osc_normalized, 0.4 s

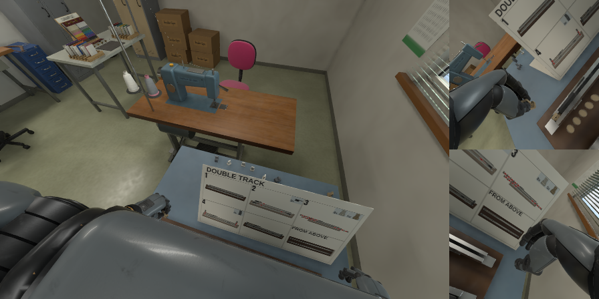R 155 -355 129, 0 0 -100, 100 -9 0, 29, tips 17 24 123, 26 69 125, 6 70 124, -13 40 66. L 189 293 120, -2 4 -100, -96 29 3, 0, tips 16 -39 123, 24 -55 124, 6 -53 124, -13 -42 57. Base. Camera 120 21 744, 56 17 -81, 29 -96 0

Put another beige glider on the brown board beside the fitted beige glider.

[0.000, 0.000, 0.000, 0.000, 0.000, 0.000, 0.38, 0.000, 0.000, 0.000, 0.000, 0.000, 0.000, 0.000, 0.000, 0.000, 0.000, 0.000, 0.000, -0.243, 0.080, -0.179, -0.048, -0.096, 0.627, 1.00, 0.000, 0.000, 0.000, 0.000, 0.000, 0.000, 0.000, 0.000, 0.000, 0.000, 0.000, 0.000, 0.000, 0.000, 0.000]
